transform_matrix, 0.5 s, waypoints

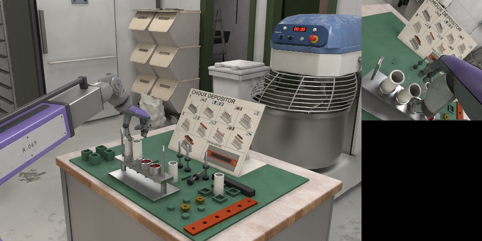R 718 271 1092, 0 0 -100, 100 -1 0, 46, tips 15 18 122, 24 80 123, 6 77 123, -8 31 78, -18 32 70. Base. Camera -36 -784 1550, 65 70 -30, 74 -68 0
matrix: 0.006 1.000 -0.002 0.718 1.000 -0.006 0.001 0.271 0.001 -0.002 -1.000 1.092; gripper: 0.046; thumb: 0.015 0.018 0.122; index: 0.024 0.080 0.123; middle: 0.006 0.077 0.123; ring: -0.008 0.031 0.078; little: -0.018 0.032 0.070
base: 0.000 0.000 0.000

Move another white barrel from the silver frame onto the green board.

matrix: 0.006 1.000 -0.004 0.718 1.000 -0.006 0.001 0.271 0.001 -0.004 -1.000 1.083; gripper: 0.048; thumb: 0.015 0.016 0.122; index: 0.024 0.079 0.123; middle: 0.006 0.079 0.123; ring: -0.009 0.031 0.078; little: -0.018 0.033 0.071
